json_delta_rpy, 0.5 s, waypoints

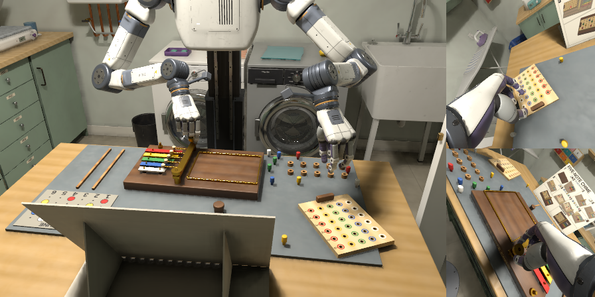R 346 -55 936, 1 0 -100, 88 48 0, 11, tips 12 29 124, 18 67 126, 6 45 69, -10 42 61, -22 41 56. L 561 342 988, -1 0 -100, -91 -41 1, 12, tips 11 -26 124, 21 -72 125, 6 -34 78, -12 -67 121, -18 -33 68. Base. Camera 1418 181 1490, -87 -11 -48, -12 99 -2

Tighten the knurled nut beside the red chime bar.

{"right": {"position": {"x": -0.1, "y": 0.3, "z": 0.6}, "grip": 0.19, "thumb": {"thumb_x": -2.5, "thumb_y": -3.9, "thumb_z": 0.1}, "index": {"index_x": 2.3, "index_y": 4.1, "index_z": 0.1}, "middle": {"middle_x": 0.0, "middle_y": 0.0, "middle_z": 0.1}, "ring": {"ring_x": -0.1, "ring_y": 0.0, "ring_z": -0.6}, "little": {"little_x": 0.7, "little_y": 0.1, "little_z": -0.7}}, "left": {"position": {"x": -0.3, "y": -0.3, "z": 0.1}, "thumb": {"thumb_x": -0.1, "thumb_y": -0.2, "thumb_z": 0.0}, "index": {"index_x": 0.0, "index_y": 0.1, "index_z": -0.1}, "middle": {"middle_x": 0.0, "middle_y": 0.0, "middle_z": -0.1}, "ring": {"ring_x": 0.1, "ring_y": 0.3, "ring_z": -0.7}, "little": {"little_x": 0.1, "little_y": 0.0, "little_z": -0.1}}}
